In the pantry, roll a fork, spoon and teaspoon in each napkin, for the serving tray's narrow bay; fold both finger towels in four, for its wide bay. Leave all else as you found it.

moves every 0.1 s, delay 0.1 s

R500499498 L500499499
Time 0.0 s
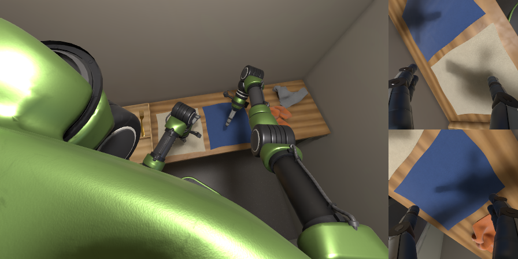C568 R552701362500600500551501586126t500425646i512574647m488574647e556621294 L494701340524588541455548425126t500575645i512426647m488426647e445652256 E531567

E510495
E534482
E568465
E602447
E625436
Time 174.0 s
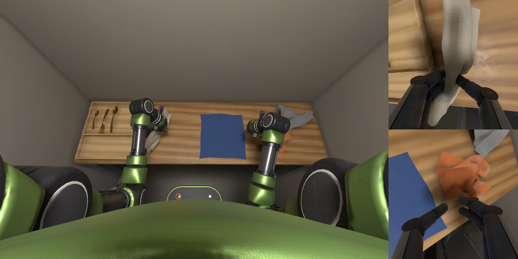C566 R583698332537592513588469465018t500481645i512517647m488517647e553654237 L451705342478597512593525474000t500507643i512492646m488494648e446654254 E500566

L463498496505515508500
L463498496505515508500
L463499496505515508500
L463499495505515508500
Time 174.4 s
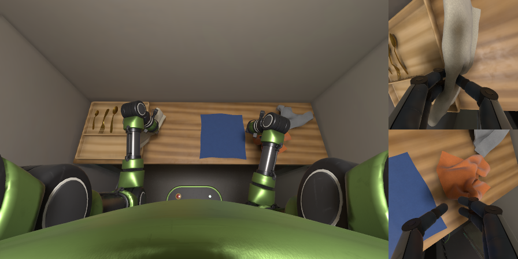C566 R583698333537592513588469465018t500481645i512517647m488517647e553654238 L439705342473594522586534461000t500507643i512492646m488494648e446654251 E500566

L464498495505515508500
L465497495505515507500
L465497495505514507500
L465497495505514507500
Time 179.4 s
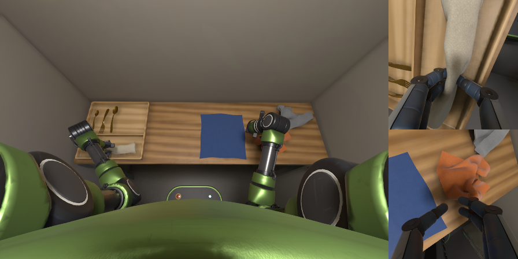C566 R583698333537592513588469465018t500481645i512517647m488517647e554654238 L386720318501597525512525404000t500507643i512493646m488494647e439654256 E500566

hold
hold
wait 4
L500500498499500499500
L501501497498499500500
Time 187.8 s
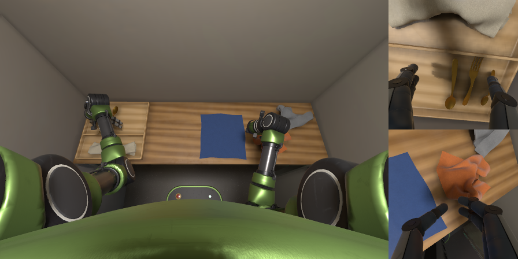C566 R583698332537592513588469465018t500481645i512517647m488517647e554654237 L379711352501600500400501499126t500574646i512427647m488427647e434650274 E500566

L500507499t500490499i500510499m500511499
L500509500t500489499i500510499m500511499
L500510500t500488500i500512500m500512500
L500511500t500488500i500512500m500513500
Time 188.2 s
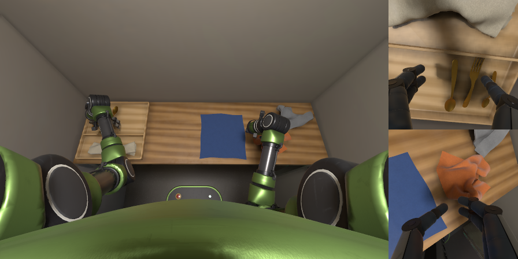C566 R583698332537592513588469465018t500481645i512517647m488517647e554654237 L379713352501600500400501499102t500560645i512441647m488442646e433650274 E500566

L500511499t500487500i500512500m500513499
L500511500t500488496i500512496m500513494
L500511500t500488491i500512491m500513489
L500511500t500486485i500513485m500513486
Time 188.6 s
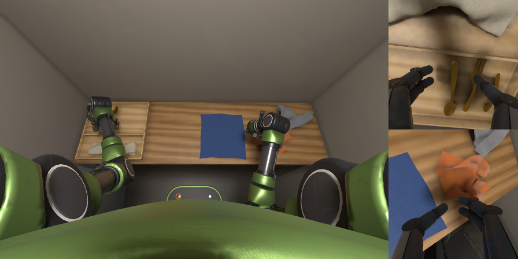C566 R583698332537592513588469465018t500481645i512517647m488517647e554654237 L379717352501600500400501499070t500544644i512457645m488459643e433649275 E500566

L499510500t500488488i500512488m500511490
L499508500t500489492i500511492m500511494
Lt500490497i500511497m500509498
Lt500496498i500503499m500502499
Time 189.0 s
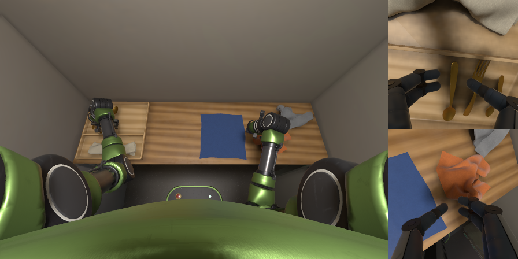C566 R583698332537592513588469465018t500481645i512517647m488517647e554654237 L379720352501600500400501499040t500530630i512472631m488473631e433649276 E500566

Lt500493497i500506498m500505498
Lt500498500i500501500m500501500
Lt500493498i500505499m500505499
Lt500500502i500501501m500501501
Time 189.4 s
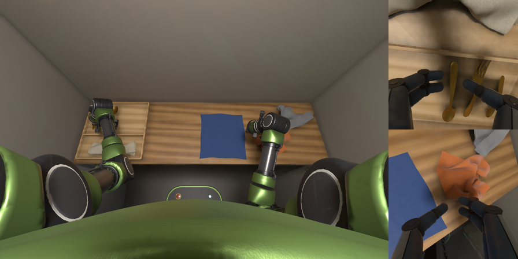C566 R583698332537592513588469465018t500481645i512517647m488517647e554654237 L379720353501600500400501499029t500523628i512477630m488477630e433649276 E500566

L501500499t500496499i500503499m500503499
L501502499t500502502i500500501m500499501
L501504499
L501505499t500502501i500499501m500499501
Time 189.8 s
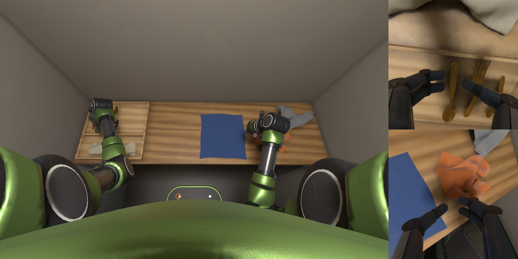C566 R583698332537592513588469465018t500481645i512517647m488517647e554654237 L379721352501600500400501499026t500521629i512479630m488479630e433649276 E500566

L501506500
L501507500
L500508499
L500507499
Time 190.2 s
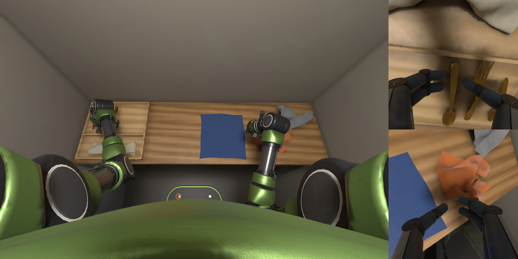C566 R583698332537592513588469465018t500481645i512517647m488517647e554654237 L379723353501600500400501499028t500523630i512478631m488478631e432649277 E500566

L500508498
L500507498
L501507499
L500507499
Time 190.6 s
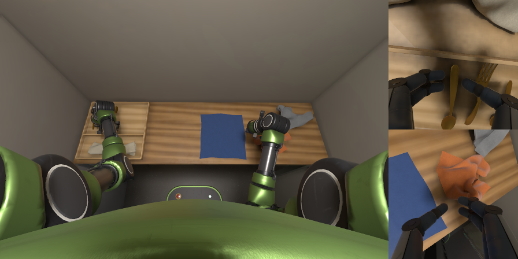C566 R583698332537592513588469465018t500481645i512517647m488517647e554654237 L379726353501600500400501499028t500523630i512478631m488478631e432649277 E500566

L500506499
L500505499
hold
hold
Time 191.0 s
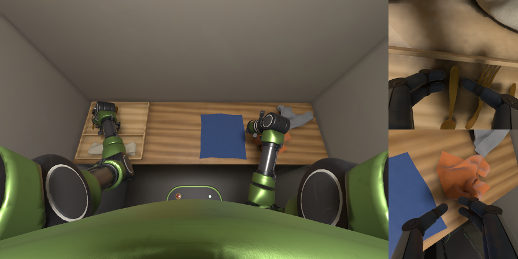C566 R583698332537592513588469465018t500481645i512517647m488517647e554654237 L379728353501600500400501499027t500523629i512478631m488478631e432648278 E500566

Lt500501500
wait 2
Lt500496500i500505500m500505500
hold
Lt500496501i500505500m500505500
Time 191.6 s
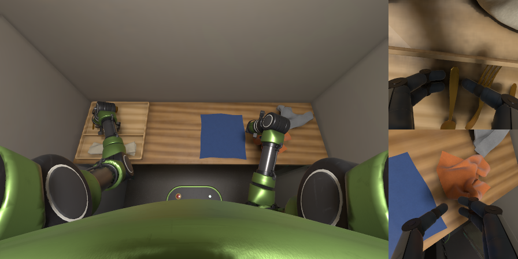C566 R583698332537592513588469465018t500481645i512517647m488517647e554654237 L379728353501600500400501499024t500521629i512480631m488480631e432648278 E500566

Lt500496501i500505500m500505500
Lt500496501i500505500m500505500
Lt500495500i500505500m500505500
Lt500495500i500505500m500505500
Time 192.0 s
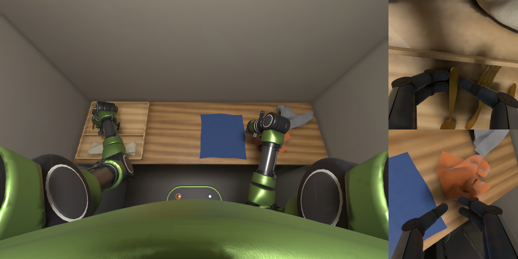C566 R583698332537592513588469465018t500481645i512517647m488517647e554654237 L379728353501600500400501499014t500516629i512486631m488486631e432648278 E500566

Lt500497500i500505500m500505500
Lt500499500i500501500m500501500
Lt500498499i500501499m500501499
Lt500497498
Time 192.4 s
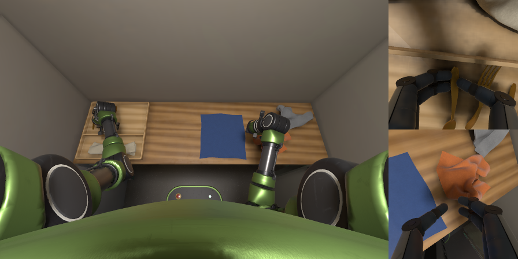C566 R583698332537592513588469465018t500481645i512517647m488517647e553654237 L379728353501600500400501499008t500514629i512489631m488489631e432648278 E500566

Lt500496498i500503499m500502499
hold
hold
Lm500502499
hold
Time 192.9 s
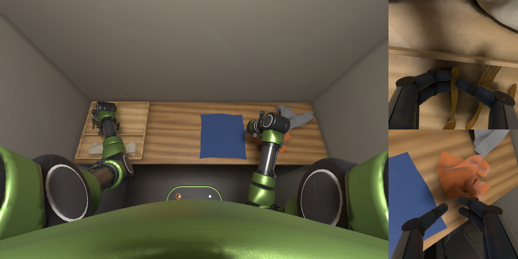C566 R583698332537592513588469465018t500481645i512517647m488517647e554654237 L379728353501600500400501499005t500512628i512490630m488490630e432648278 E500566

hold
hold
hold
hold
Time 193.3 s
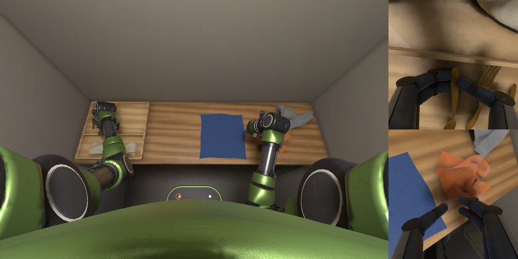C566 R583698332537592513588469465018t500481645i512517647m488517647e554654237 L379728353501600500400501499005t500512628i512490630m488491630e432648278 E500566

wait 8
Lt500498500i500502499
hold
hold
hold
hold
hold
hold
L500500499
L499500499
L498500499
L497500499
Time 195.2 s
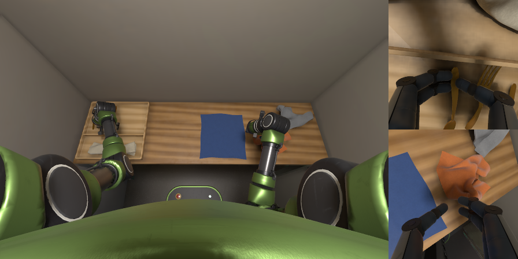C566 R583698332537592513588469465018t500481645i512517647m488517647e553654238 L379728353501600500400501499005t500512629i512490630m488491630e432648278 E500566

L496500499
hold
L497500499
Lt500497499i500503499m500503499
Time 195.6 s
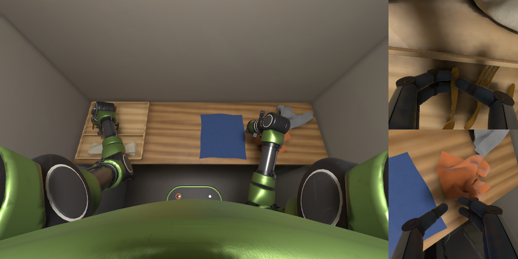C566 R583698332537592513588469465018t500481645i512517647m488517647e553654237 L378728352501600500400501499005t500512629i512490630m488491630e431648278 E500566

hold
Lt500496498i500504499m500504498
hold
Lt500495497i500505498m500504498
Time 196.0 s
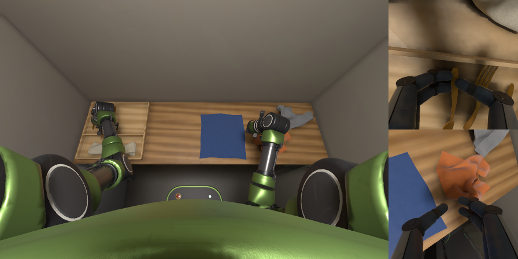C566 R583698332537592513588469465018t500481645i512517647m488517647e553654237 L377728352501600500400501499004t500511629i512490630m488492630e431648278 E500566

hold
Lt500494497i500506498
Lt500494497m500503498
Lt500495498i500504499m500504498
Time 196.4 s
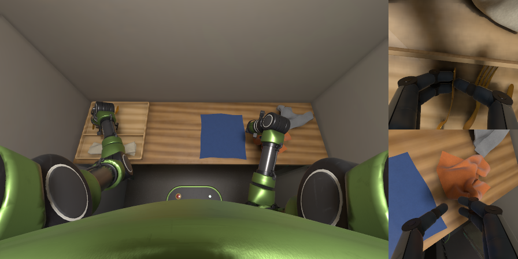C566 R583698332537592513588469465018t500481645i512517647m488517647e554654237 L377728352501600500400501499000t500509627i512493629m488493629e431648278 E500566

Lt500494497i500505498m500505498
hold
Lt500493496i500506497m500506497
hold
Lt500492496i500507497m500507497
hold
L501498499
L501496499
L501494499t500491495i500507496m500507496
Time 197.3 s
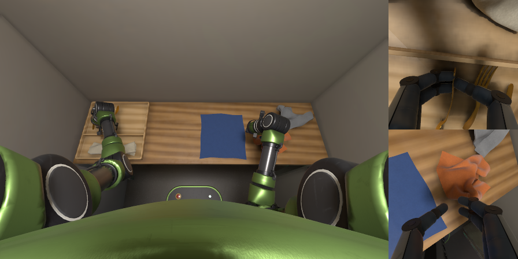C566 R583698332537592513588469465018t500481645i512517647m488517647e554654237 L377728352501600500400501499000t500508628i512494630m488494629e431648278 E500566

L501489499
L502486498
L502483498
L502482498
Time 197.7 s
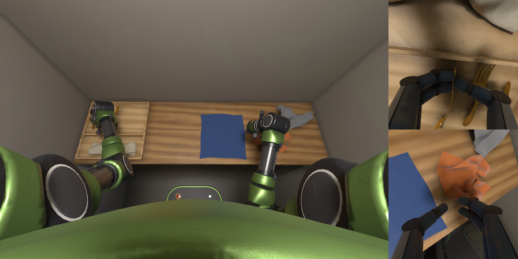C566 R583698332537592513588469465018t500481645i512517647m488517647e554654237 L377725352501600500400501499000t500508628i512494629m488494630e432648277 E500566

L501484498
L500487498500499500500
hold
L500495499
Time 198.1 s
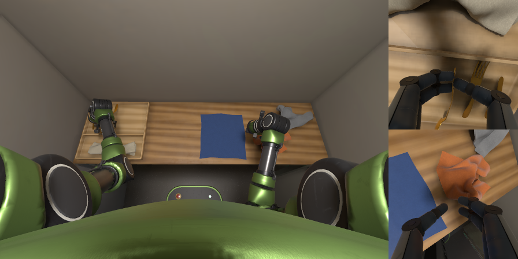C566 R583698332537592513588469465018t500481645i512517647m488517647e554654237 L378721352501600500400501499000t500508628i512494629m488494630e432649276 E500566

hold
hold
hold
R502500499 L506492498500500498500
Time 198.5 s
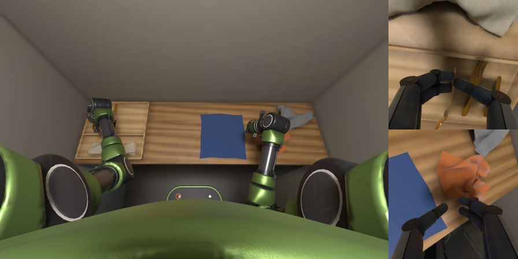C566 R583698332537592513588469465018t500481645i512517647m488517647e554654237 L378720352501600500400501498000t500508628i512494629m488494630e432649276 E500566

R505500499 L513485496500500496500
R508500499500500501500 L528479492501499495500
R511499499500499502500 L541479489501499494500
R513499499 L551484488500498494500
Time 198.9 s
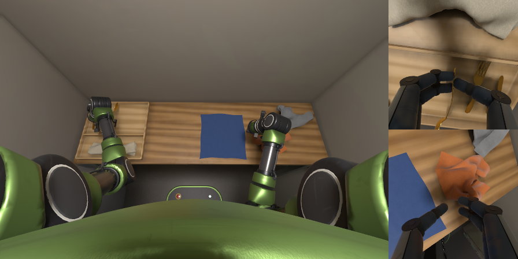C566 R584698332537592513589469465018t500481645i512517647m488517647e554654238 L383715351504600500400504498000t500508628i512494629m488494630e434650274 E500566

R514499499500499502500 L555490488500498495500
R513500500500499502500 L558494490500498495500
R512500500 L560497490500499496500
R512500500500499502500 L560498490499499495500
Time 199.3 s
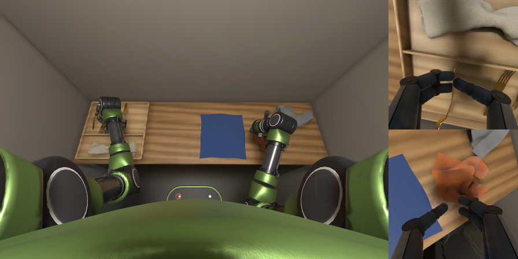C566 R588698333535593513590471466018t500481645i512517647m488517647e553654240 L400712348509600500401509496000t500508628i512494629m488494630e439652267 E500566

R512499499 L561499489499499496500
R513499499500499502500 L560498489500498495500i500507497m500508495
R512499499 L560498489500498495500
R513499498500499502500 L560497489500498495500
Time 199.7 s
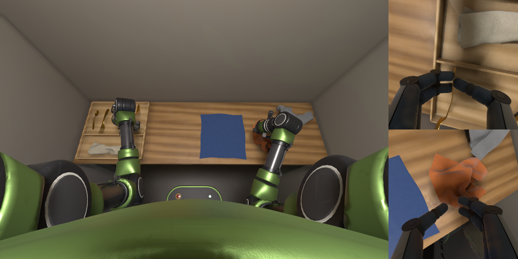C566 R592698333533594514591473467018t500481645i512517647m488517647e554654242 L419712345513599500401513494000t500508628i512494630m488494630e443653261 E500566

R513499498 L560498489500498495500
R513499499500500502500 L559500490
R512499499 L558502490500499496500
R512499499500499502500 L559504490501499496500
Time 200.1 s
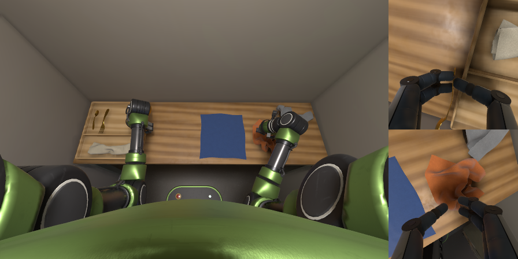C566 R596698333531594514591475468018t500481645i512517647m488517647e554654244 L437712342517599501402517492000t500508628i512494630m488494630e446654257 E500566

R513498499 L559505490501498496500
R513498499500499502500 L560506490501498496500
R512499499 L560507490501498496500
R512499500500499502500 L559508490501499496500
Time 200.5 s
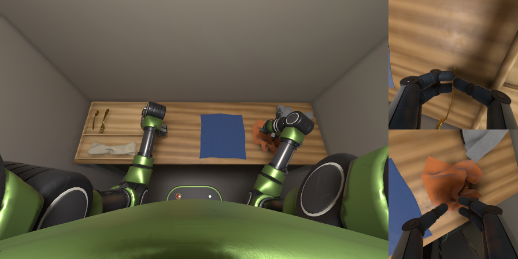C566 R600698333529595514592477468018t500481645i512517647m488517647e555654246 L456713339521598502403521491000t500508628i512494630m488494630e447654255 E500566

R511499500 L559507490502499496500
R512499500500499502500 L559507490502499496500
R512499499 L559507490502498497500
R512499499499499502500 L558507489501498497500
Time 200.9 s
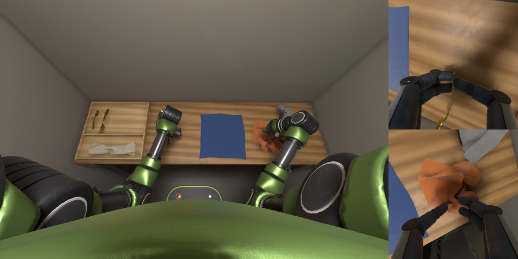C566 R603698333527595514593479469018t500481645i512517647m488517647e557654249 L475716336524597504403524490000t500508628i512494630m488494630e448654255 E500566

R512499500 L558506489
R512499500500499502500 L559505489500499499500
R513499500 L560504489499499501500
R513499500500499502500 L561504490498499502500
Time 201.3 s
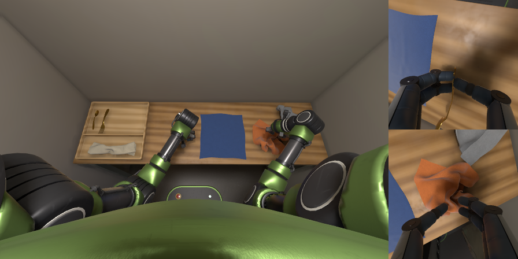C566 R607698333525596514593480470018t500481645i512517647m488517647e559654251 L493718333525597505404525488000t500508628i512494630m488494630e452654258 E500566

R513499499 L560505490498498503500
R512499499500500502500 L561505490498498504500
R512499499500500502500 L562505490498498504500
R512498499500499502500 L562505491498499506500
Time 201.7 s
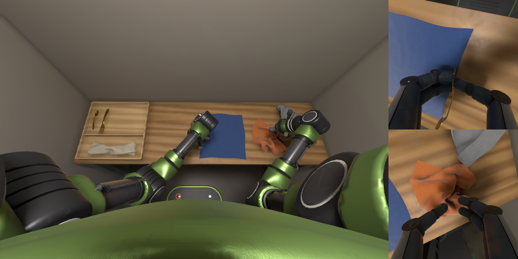C566 R611698333523596514594482471018t500481645i512517647m488517647e561654254 L513720330521598503403521486000t500508628i512494630m488494630e460652265 E500566

R512498498 L560505491497499508500
R510499498500499501500 L552505493497499509500
R508499499 L541504495498499509500
L525502497
